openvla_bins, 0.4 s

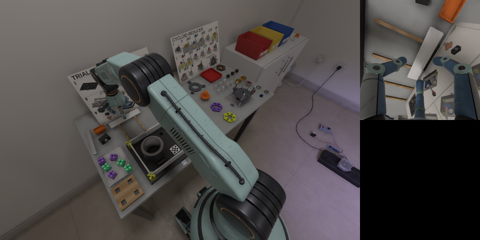R -320 -45 814, -4 56 83, -55 -71 45, 64, tips 0 -40 147, 34 20 146, -35 20 146. Base. Camera 710, 0 -60 -80

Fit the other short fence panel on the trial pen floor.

122 132 154 129 118 114 114 128 128 128 128 128 128 128 128 128 128 128 128
